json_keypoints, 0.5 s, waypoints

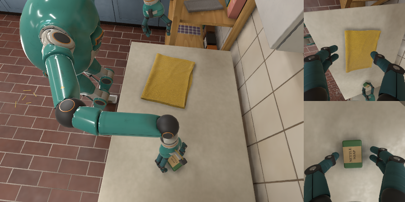R 590 -592 880, 22 -25 -94, -76 -65 0, 76, tips 0 -47 145, 12 46 147, -12 46 147. L 478 -54 1040, 25 -5 -97, 95 -18 26, 80, tips 0 49 145, 12 -48 147, -12 -48 147. Camera 490 -718 1598, -1 47 -88, 99 9 4
{"right": {"points": [563.6, -562.6, 993.4, 626.0, -561.1, 880.3, 553.2, -623.8, 880.0], "thumb": [0.0, -47.1, 145.3], "index": [11.5, 45.9, 146.7], "middle": [-11.5, 46.1, 146.7]}, "left": {"points": [447.1, -47.3, 1155.7, 525.0, -62.5, 1052.7, 430.2, -44.6, 1026.9], "thumb": [0.0, 49.2, 145.3], "index": [11.5, -47.8, 146.9], "middle": [-11.5, -47.7, 146.8]}}

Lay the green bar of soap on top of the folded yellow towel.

{"right": {"points": [563.9, -563.7, 982.6, 623.3, -565.4, 869.6, 557.4, -622.1, 869.3], "thumb": [0.0, -42.1, 145.3], "index": [11.5, 40.9, 146.7], "middle": [-11.5, 41.2, 146.5]}, "left": {"points": [447.0, -47.3, 1155.9, 525.3, -62.5, 1053.0, 429.8, -44.5, 1026.9], "thumb": [0.0, 49.8, 145.2], "index": [11.5, -48.1, 146.9], "middle": [-11.5, -48.3, 147.1]}}
